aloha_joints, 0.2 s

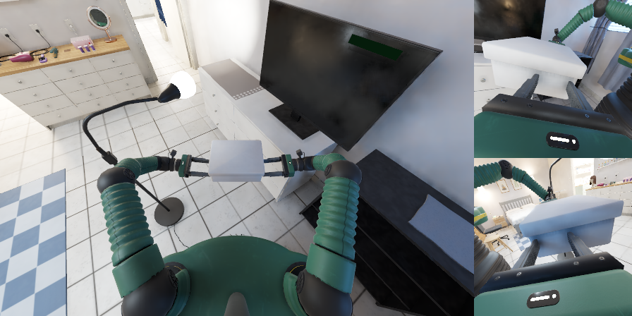R joints 24 73 3 70 63 93 34, 542 -139 891, 0 98 -18, 100 0 0, 69. L joints 34 75 19 70 50 86 39, 541 145 890, 0 -98 -18, -100 0 0, 68. Torso joints 613. Base. Head 0 54. Camera 107 1 1590, 58 0 -82, 0 -100 0
[0.599, 1.315, 0.330, 1.222, 0.864, 1.494, 0.681, 0.62, 0.426, 1.281, 0.052, 1.229, 1.103, 1.624, 0.591, 0.62, 0.613, 0.000, 0.000, 0.000, -0.001, 0.950]

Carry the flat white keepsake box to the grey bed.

[0.585, 1.311, 0.337, 1.234, 0.867, 1.484, 0.679, 0.62, 0.411, 1.279, 0.059, 1.235, 1.102, 1.620, 0.588, 0.62, 0.613, 0.000, 0.001, 0.002, 0.000, 0.950]
